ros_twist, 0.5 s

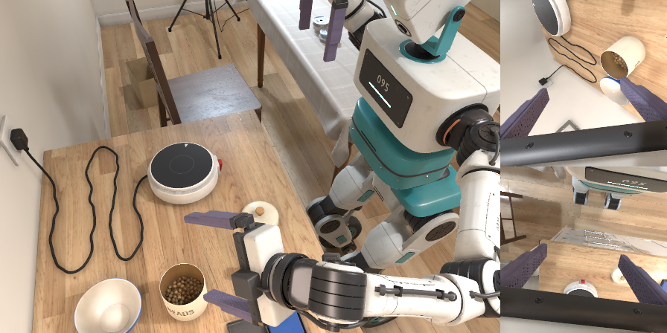R 293 -84 1237, 0 0 -100, 0 100 0, 128. L 647 302 1115, 52 -65 -56, -1 65 -76, 128. Camera 664 619 1689, -20 -63 -75, -96 30 0

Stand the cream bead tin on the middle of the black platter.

right_twist: {linear: {x: 0.000, y: 0.000, z: 0.000}, angular: {x: 0.00, y: 0.00, z: 0.00}}
right_gripper: {position: 0.128}
left_twist: {linear: {x: 0.065, y: -0.091, z: -0.073}, angular: {x: 0.75, y: 0.14, z: -0.17}}
left_gripper: {position: 0.128}
